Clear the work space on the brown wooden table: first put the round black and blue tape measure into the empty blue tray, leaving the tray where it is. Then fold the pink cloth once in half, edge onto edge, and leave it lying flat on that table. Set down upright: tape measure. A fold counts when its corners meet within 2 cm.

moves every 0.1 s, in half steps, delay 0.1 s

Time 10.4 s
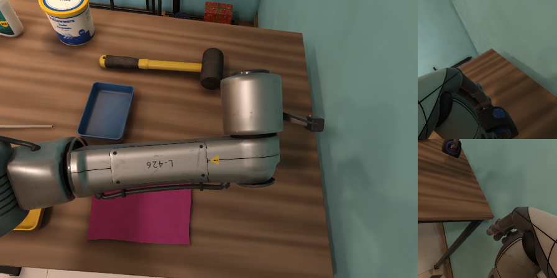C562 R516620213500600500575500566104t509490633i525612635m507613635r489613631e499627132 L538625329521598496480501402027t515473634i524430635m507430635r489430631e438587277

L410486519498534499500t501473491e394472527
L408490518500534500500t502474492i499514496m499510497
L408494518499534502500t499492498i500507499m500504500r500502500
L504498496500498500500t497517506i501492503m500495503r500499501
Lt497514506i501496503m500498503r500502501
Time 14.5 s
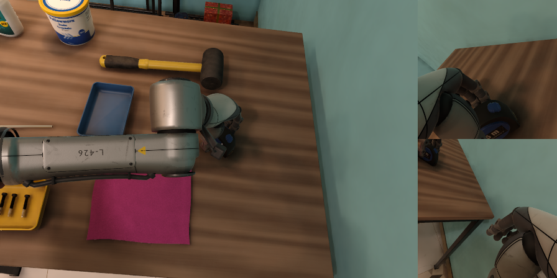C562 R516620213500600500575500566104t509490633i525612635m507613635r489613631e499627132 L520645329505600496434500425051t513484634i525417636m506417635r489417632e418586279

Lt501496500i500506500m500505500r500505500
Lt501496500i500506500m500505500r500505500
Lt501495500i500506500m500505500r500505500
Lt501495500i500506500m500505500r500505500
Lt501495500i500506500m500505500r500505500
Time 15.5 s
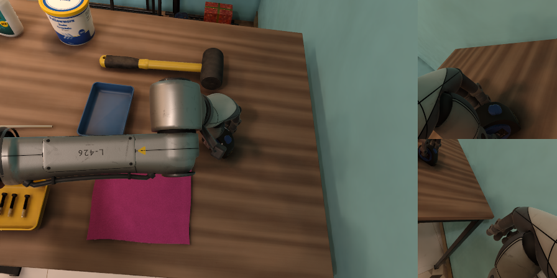C562 R516620213500600500575500566104t509490633i525612635m507613635r489613631e499627132 L520645329505600496434500425030t514474635i524428636m506430636r489430632e418586279

Lt504462485i498523492m500510495r500506498
Lt504460483i497522492m500511495
Lt505459483i497523491m500512495r500507498
Lt504460483
Lt504461483
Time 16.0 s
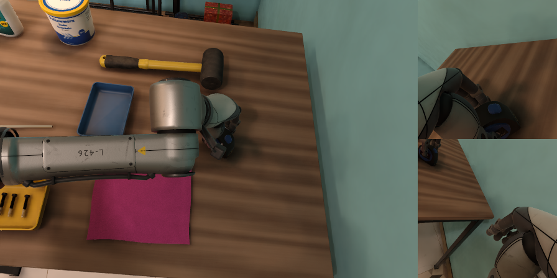C562 R516620213500600500575500566104t509490633i525612635m507613635r489613631e499627132 L520645329505600496434500425026t515472634i524430635m507430635r489430632e418586279

Lt504460483
L499494497t504461483
L499492497t504461483
L499488497t504461483
L499484497t504461484
L500482496t504461484
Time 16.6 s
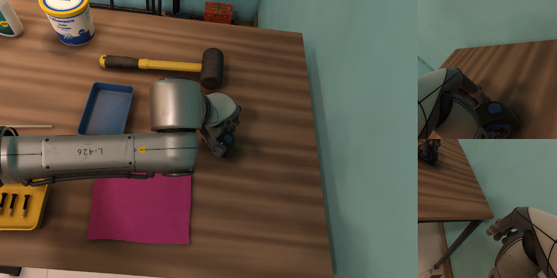C562 R516620213500600500575500566104t509490633i525612635m507613635r489613631e499627132 L520644329505600496434500425026t515472634i524430635m507430635r489430632e418586279

L500484496t504461484
L500486496t504461484
Lt504461484
Lt504461484
Lt504461484
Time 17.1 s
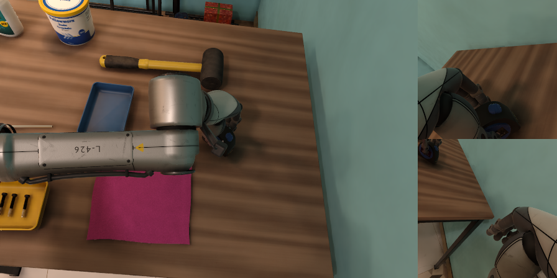C562 R516620213500600500575500566104t509490633i525612635m507613635r489613631e499627132 L520642329505600496434500425026t515472634i524430635m507430635r488431632e418585280

Lt504461484
Lt504461484
Lt504461484m499512496
Lt503461484
Lt503461484
Lt503461483
Lt503461483
L498494499502502501500t503461483
L496494500t503461484
L491492500500504500500t503461484
L487490500500506500500t503461484
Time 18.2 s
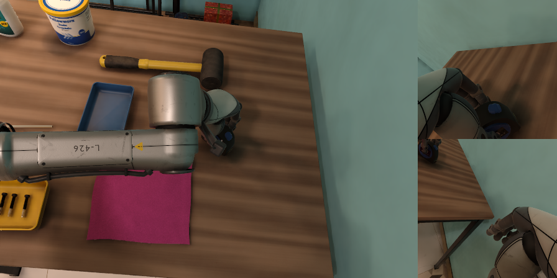C562 R516620213500600500575500566104t509490633i525612635m507613635r489613631e499627132 L520642329505600496433500426026t515472634i524430635m506430635r488431632e417585280

L484488501500506500500t503461484
L483488503500506500500t503461484
L480488503500508500500t503461484
L476486503500510500500t503461484
L473484504500510500500t502461484
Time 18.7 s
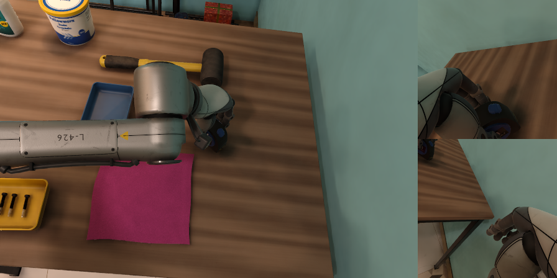C562 R516620213500600500575500566104t509490633i525612635m507613635r489613631e499627132 L514640330504600496427500431026t515472634i524430635m506430635r488431632e411581282

L470482505500510500500t502461484
L470484505500512500500t502461484
L470484507500514500500t502461484
L467484508500514500500t502461484
L463484506500514500500t502461484
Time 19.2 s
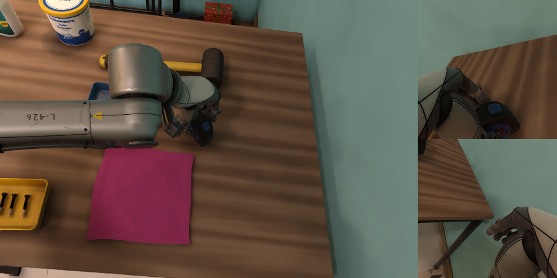C562 R516620213500600500575500566104t509490633i525612635m507613635r489613631e499627132 L506637333504600496420500440026t515472634i524430635m506430635r488431632e404576284

L461486507500514500500t502461484
L459488510500514500500t502461484
L459490510500516500500t502461484
L460492509500518500500t502461484
L459492510500518500500t502461484
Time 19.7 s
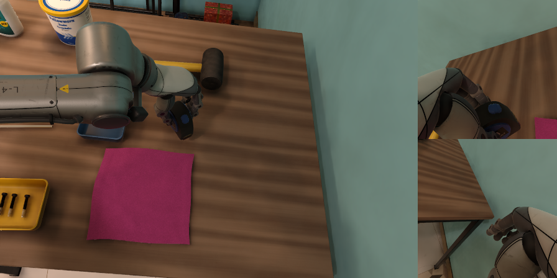C562 R516620213500600500575500566104t509490633i525612635m507613635r489613631e499627132 L497635335503600496413501450026t515472634i524430635m506430635r488431632e397570285

L456492511499518502500t502461484
L454494510499518502500t501461484
L455494509500518500500t501461484
L455494509500516500500t501461484
L455494509500516500500t501461484
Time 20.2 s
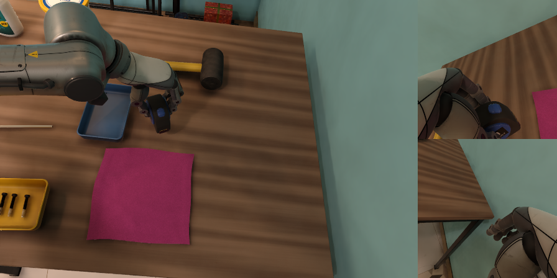C562 R516620213500600500575500566104t509490633i525612635m507613635r489613631e499627132 L484634339502600495406501467026t515472634i524430635m506430635r488431632e389561286

L456496511499518502500t501461484
L456496511499518502500t501461484
L460494509500516500500t501461484
L460494509500516500500t501461484
L460494509500516500500t501461484
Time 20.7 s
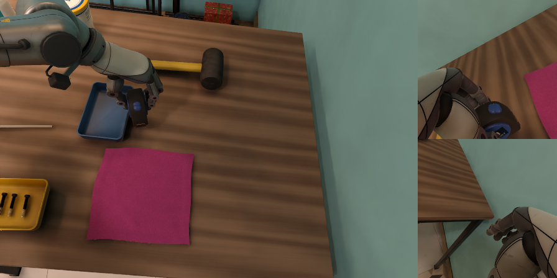C562 R516620213500600500575500566104t509490633i525612635m507613635r489613631e499627132 L473634342501600495402500482026t515472634i524430635m506430635r488431632e386558285

L462496508500514500500t501461484
L463496506499514502500t501461484e501496503
L465494507499514502500t500461484
L470494507500512500500t500461484
L470496505500510500500t500461484
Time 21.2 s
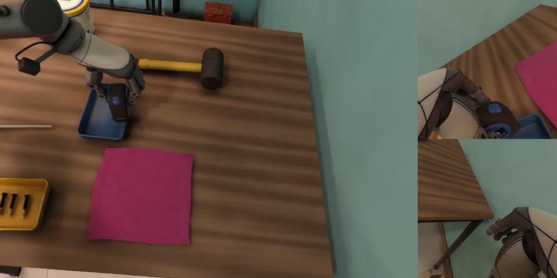C562 R516620213500600500575500566104t509490633i525612635m507613635r489613631e499628132 L464634345501600494400500494026t515472634i524430635m506430635r488431632e385557285

L473496504499510502500t500461484r501507497
L476494503499510502500t500461484
L481494502500508500500t500461484
L483496503502506501500t500461484i499523492r500506498
L486494502502504501500t500461484
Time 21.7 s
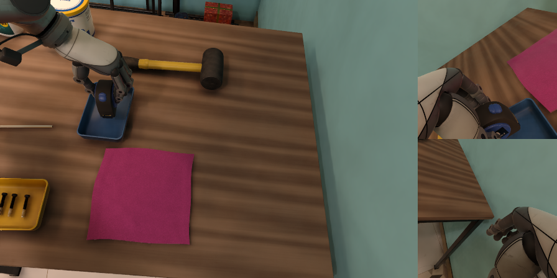C562 R516620213500600500575500566104t509490633i525612635m507613635r489613631e499628132 L458634346500600494400500502026t515472634i524430635m506430635r489431631e385558285

L488494501500504500500t500461484
L491496500t500461484i496522492m499512495
Lt500461484i496521492
Lt500461484
Lt500461484i498523491
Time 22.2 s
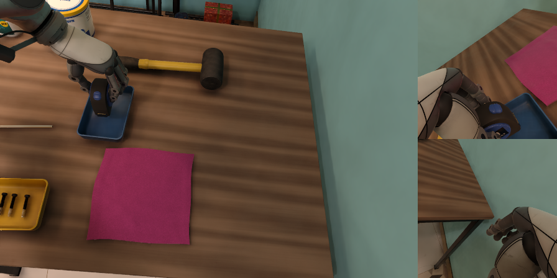C562 R516620213500600500575500566104t509490633i525612635m507613635r489613631e499628132 L456635347500600494400500505026t515472634i525430636m506430635r489430631e385558285

Lt500461484
L499496497t500461484
L499502497t500461484i496522492
L500508496t500461484
L500512496t500461484
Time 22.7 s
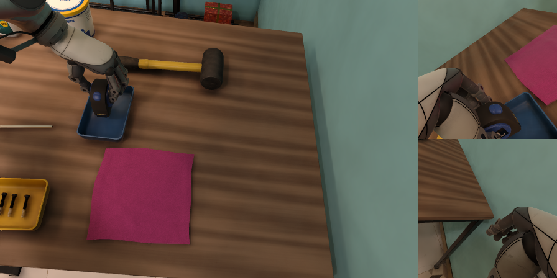C562 R516620213500600500575500566104t509490633i525612635m507613635r489613631e499628132 L456636347500600494400500504026t515472634i525430636m506430635r489430631e385559285

L499512497t500461484i497523491
L499514497t500461484
L500514496t500461484
L500514496t500461484m500512495
L500512496t500461484
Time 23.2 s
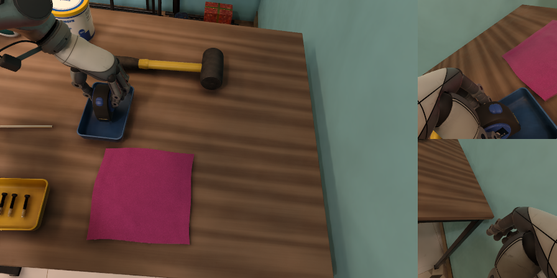C562 R516620213500600500575500566104t509490633i525612635m507613635r489613631e499628132 L456640347500600494400500505026t515472634i526431636m506430635r489430631e386562285

L500510496t500461484
Lt500461484
L499498497t500461484
Lt500461484
Lt500461484
Lt500461484
Lt500461484
L499498497t500461484
Lt500461484r500506498
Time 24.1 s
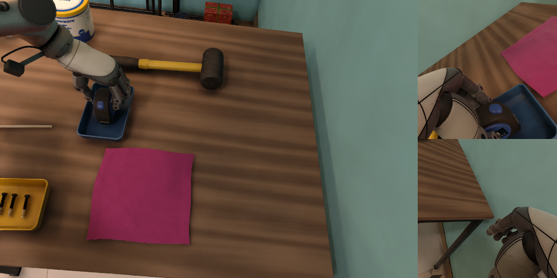C562 R516620213500600500575500566104t509490633i525612635m507613635r489613631e499628132 L456643347500600494400500505026t515472634i526431636m506430635r489430631e387564284

L500500496t500461484
Lt500461484
L500500496t500461484
L499500497t500461484
L499502497t500461484
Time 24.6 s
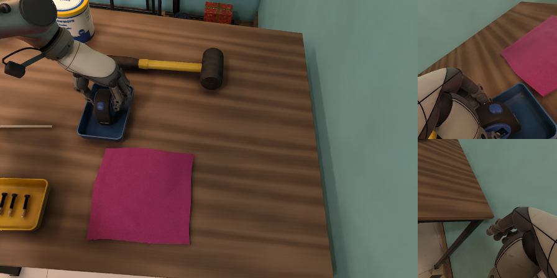C562 R516620213500600500575500566104t509490633i525612635m507613635r489613631e499628132 L456644347500600494400500504026t515472634i526431636m506430635r489430631e388564284

L500502496t500461484
L500496496t500461484
Lt500461484
Lt500461484
Lt500461484
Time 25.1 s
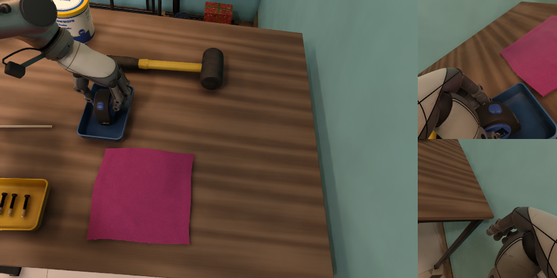C562 R516620213500600500575500566104t509490633i525612635m507613635r489613631e499628132 L456644347500600494400500504026t515472634i526431635m506430635r489430631e388564284

Lt500461484
L499496497t500461484
L499498497t499470490i497517494m500509496r500505499
Lt499489498i499506499m500503499r500502500
Lt500501500i500499500m500499500r500499500
hold
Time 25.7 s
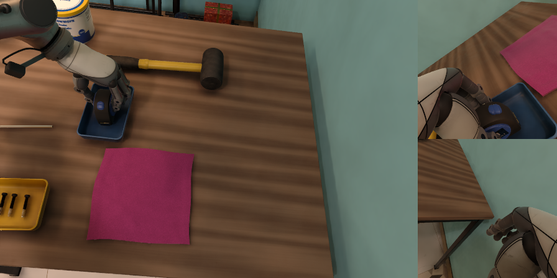C562 R516620213500600500575500566104t509490633i525612635m507613635r489613631e499628132 L456644347500600494400500504027t515473634i525431636m507430635r489430632e388564284

Li500499500m500499500r500499500
Lt500500499i500499500m500499500r500499500
Lt500502500i500497500m500497500r500497500
Lt499505500i500492500m500493500r500493500
L502496496t499507500i500490500m500491500r500491500
Lt499507500i500490500m500490500r500490500
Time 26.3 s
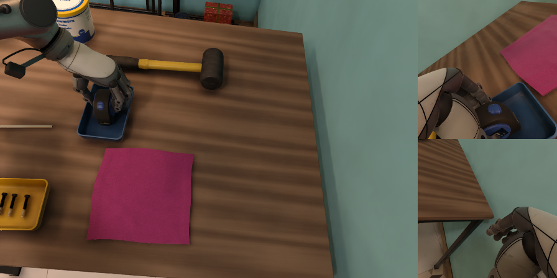C562 R516620213500600500575500566104t509490633i525612635m507613635r489613631e499628132 L455644347500600494400500504038t514478634i525424636m506424635r489424632e388564284

Lt499504500
Lt500501500
hold
Li499500500
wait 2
L499490497
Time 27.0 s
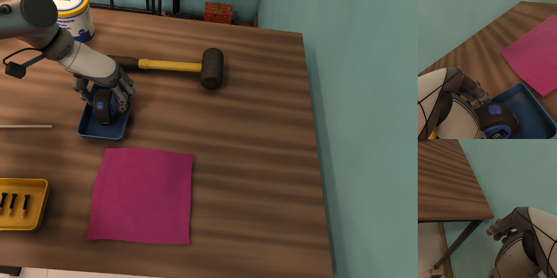C562 R516620213500600500575500566104t509490633i525612635m507613635r489613631e499628132 L456644347500600494400500505051t513483634i525416636m507416635r489416632e388564284

L499482497
L499474497
L499468497
L499464497
L500462496
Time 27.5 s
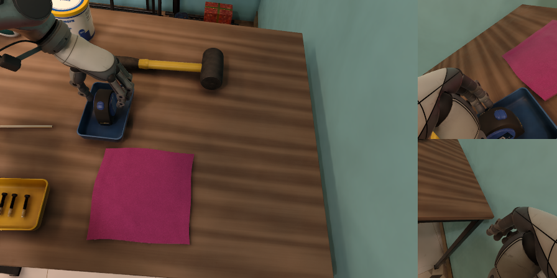C562 R516620213500600500575500566104t509490633i525612635m507613635r489613631e499628132 L456638347500600494400500505051t513483634i525416636m507416635r489416632e386561285

L500460496
L501460498
L501464498
L499468497
L499474497
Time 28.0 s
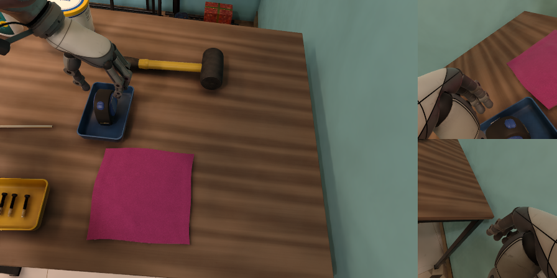C562 R516620213500600500575500566104t509490633i525612635m507613635r489613631e499628132 L456629347500600495400500504051t513483634i525416636m507416635r489416632e383556285

L499480497
L499488497
hold
hold
R498500508500496500500t500502500i500499500m500498500r500498500e512498508 L500496491500496500500t500498500i500502500m500502500r500502500
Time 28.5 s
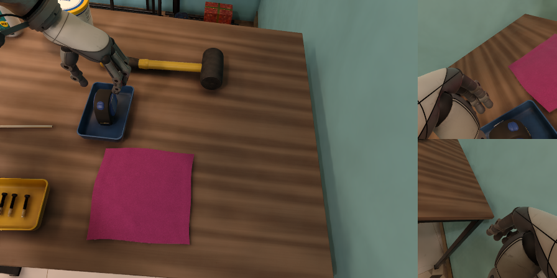C562 R516620213500600500575500566104t509490633i525612635m507613635r489613631e499628132 L456627347500600494400500504051t513483634i525416636m507416635r489416632e382555285

R495502520502494501500t501505501i500495501m500495500r500495500e525496513 L501496485500490500500t500497500m500501500r500503500
R493502528502490501500t501508500i500492500m500492500r500492500e538492517 L502496483500486500500t501485498i500509499m500505499
R493502532502488501500t502509500i500490500m500490500r500490500e547490522 L503496481500484500500t500498500i500502500m500502500
R492504538502488501500t502510500i500490500m500489500r500489500e553488524 L503498477500482500500t500491499i500506499m500504499
R490506542502488501500t502510500i500490500m500489500r500489500e554484527 L502500474500480500500t499506501i500497500m500500501
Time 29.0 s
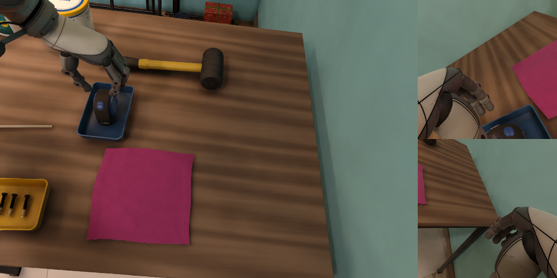C562 R515621220500600500570500572087t510500634i525602635m506603635r489603631e506627135 L456626344500600494400500494038t515475633i525421635m506419635r489419632e378552284

R490504546504484502500t502511500i500489500m500489500r500489500e554480527 L500498473500478500500
R490506551504482502500t502511500i500489500m500489500r500489500e555478528 L502498470500476500500
R489508553504482502500t502511500i500489500m500489500r500489500e553476532 L503500468500474500500
R488510554504482502500t500501500i500499500m500499500r500494500 L503498468501474498500m500500499
R488510559504480502500t500510499i500494499m500497499r500495500 L504500466499472497500e481474493
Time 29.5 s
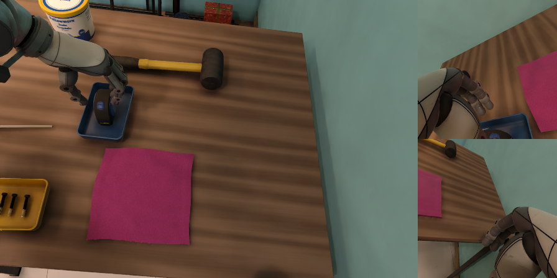C562 R512623233499600501559500581054t513516634i525585636m506586635r489586631e521622142 L457627337501600494404499472044t514479634i525419635m507419636r489419632e371546281

R487510561504480502500t500499500i500498500m500498500r500499500 L504500462498470499500
R486512563504480502500t500503500i500495500m500495500r500497500e524476532 L504500462498470499500
R487512565505478503500t500501500m500496500e544462533 L505502460500468500500
R492512565505476503500t501514498i500493499 L506504458501468498500
R503502499499500502500t502529494i499485497m500493498 L502498505500506500500e506498505
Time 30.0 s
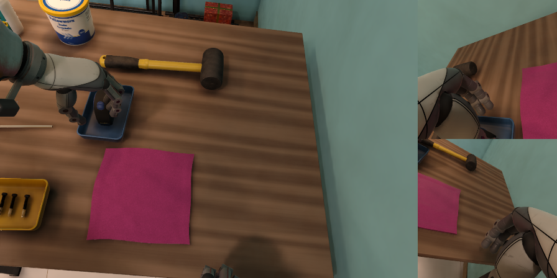C562 R508626247498600502546500589044t514521633i525580635m506582635r489582631e525617150 L458628327503600494417500445044t514479634i525419635m506419635r489419632e364543277

R504504497t504538487i498478494m500489497e498500504 L500492522
Rt502529489m500489497
Rt500514494i499492498m500493499 L503496499
Rt498504500
R500496496t498503499 L500496496
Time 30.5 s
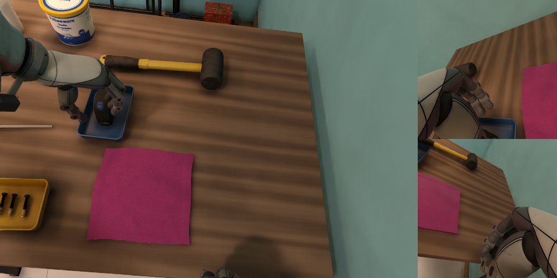C562 R508627247497600501546501589000t520553625i523563632m506570632r489582631e525617150 L458627330503600494412499452044t514479634i525419635m506419635r489419632e366541279

Rt498503499e482504504
Rt498504498e472506502
Rt498504498e470508501
Rt498504498
Rt498504498
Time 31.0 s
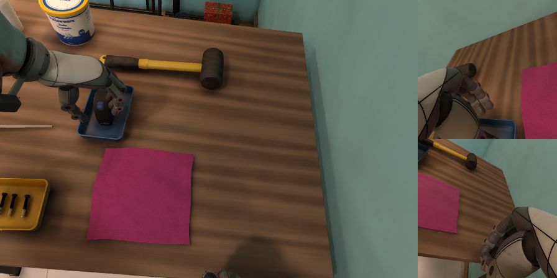C562 R508627247497600501546501589000t520553625i523563632m506569632r489582631e520619150 L458627330503600494412499452044t514479634i525419635m506419635r489419632e366540278

Rt498503498 L499498497
Rt498503498
Rt495476508i502510503m500504503r500492500
Rt495474508i502513503m500508503r500496500 L500496496
Rt495471507i501516503m500511502r500501500
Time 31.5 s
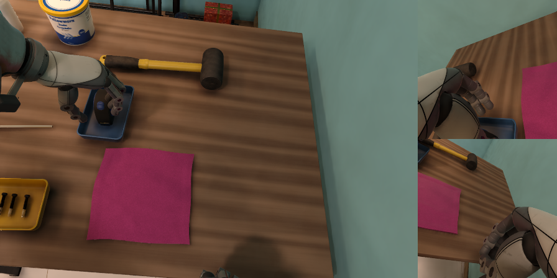C562 R508627247497600501546501589010t518543630i524567633m506571634r489578631e520619150 L458627330503600494412499452044t514479634i525419635m506419635r489419632e366541278

Ri500510501r500505500
hold
hold
R504496488500502500500
R511490461499512497500
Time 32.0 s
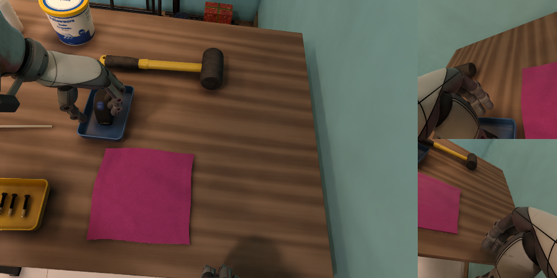C562 R508626246497600501547501588044t514521634i525581635m506581635r489581631e520619150 L458627330503600494412499452044t514479634i525419635m507419635r489419632e366540278

R523480415500526496500e473526457
R534472371498538495500e457536435
R535470352497544496500
R528476370496540498500e461524444
R516488420496526500500
